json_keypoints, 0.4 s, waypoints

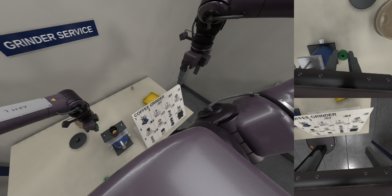R 284 -427 464, 0 0 -100, 0 -100 0, 110. L 501 46 168, -1 0 -100, 98 -20 -1, 24. Base. Camera 115 -50 752, 50 -39 -77, -62 -79 0
{"right": {"points": [283.8, -427.6, 583.6, 283.6, -362.4, 463.8, 283.6, -492.4, 463.5]}, "left": {"points": [502.3, 46.4, 287.6, 523.1, 42.1, 167.4, 479.6, 50.8, 167.7]}, "base": [0.0, 0.0, 0.000]}

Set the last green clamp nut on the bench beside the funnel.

{"right": {"points": [284.0, -426.9, 583.6, 283.7, -361.6, 463.7, 283.7, -491.6, 463.5]}, "left": {"points": [534.1, 89.8, 191.0, 541.2, 82.7, 71.0, 527.3, 97.1, 71.0]}, "base": [0.0, -0.1, 0.000]}
